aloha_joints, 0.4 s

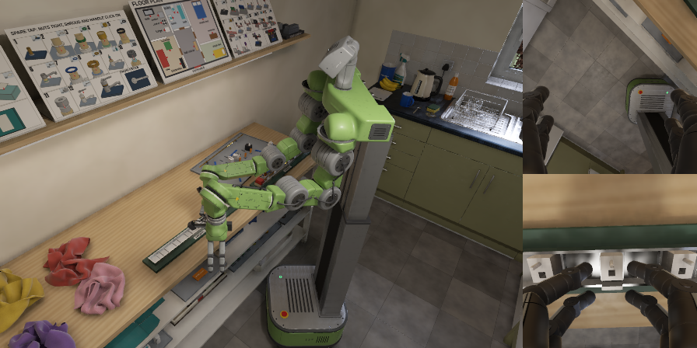R joints -24 12 43 41 140 118 -66, 536 7 903, -1 0 -100, -64 -77 1, 37, tips 18 -26 147, 18 27 147, -18 25 147, -18 -25 147. L joints 29 3 96 18 72 -162 133, 480 423 1146, 0 0 -100, 0 -100 0, 126, tips 18 74 147, 18 -74 147, -18 -74 147, -18 74 147. Torso joints 809. Base. Camera 411 1206 2068, -6 -80 -60, -100 4 5
[0.513, 0.052, 1.679, 0.322, 1.263, -2.826, 2.321, 1.00, 0.018, 0.074, 0.147, 0.018, -0.074, 0.147, -0.018, -0.074, 0.147, -0.018, 0.074, 0.147, -0.421, 0.203, 0.747, 0.718, 2.446, 2.062, -1.147, 0.29, 0.018, -0.026, 0.147, 0.018, 0.027, 0.147, -0.018, 0.025, 0.147, -0.018, -0.025, 0.147, 0.809, 0.000, 0.000, 0.000]

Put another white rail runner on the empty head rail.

[0.512, 0.050, 1.681, 0.322, 1.263, -2.827, 2.321, 1.00, 0.018, 0.074, 0.147, 0.018, -0.074, 0.147, -0.018, -0.074, 0.147, -0.018, 0.074, 0.147, -0.406, 0.144, 0.852, 0.744, 2.383, 2.172, -1.209, 0.29, 0.018, -0.026, 0.147, 0.018, 0.026, 0.147, -0.018, 0.026, 0.147, -0.018, -0.026, 0.147, 0.809, 0.000, 0.000, 0.000]
